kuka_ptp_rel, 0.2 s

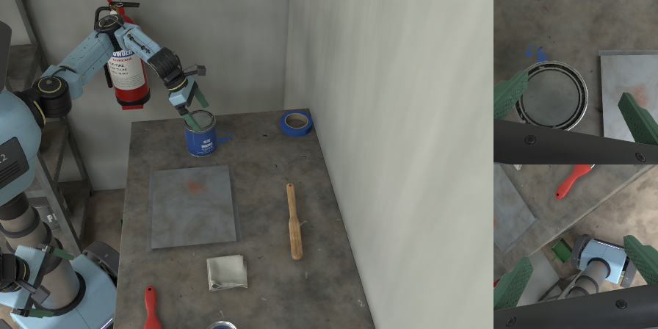R joints 95 32 -69 76 -73 94 -151, 521 -120 245, 0 46 -89, 34 -84 -43, 110. L joints 78 111 -68 126 80 -76 49, 312 541 161, 41 22 -88, 51 -86 3, 110. Torso joints 280. Camera 1180 -278 1158, -45 53 -72, 78 63 -1

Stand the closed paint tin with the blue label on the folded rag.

L: PTP_REL {A1 -0.10, A2 4.14, A3 -1.36, A4 0.24, A5 0.62, A6 2.51, A7 -4.34}
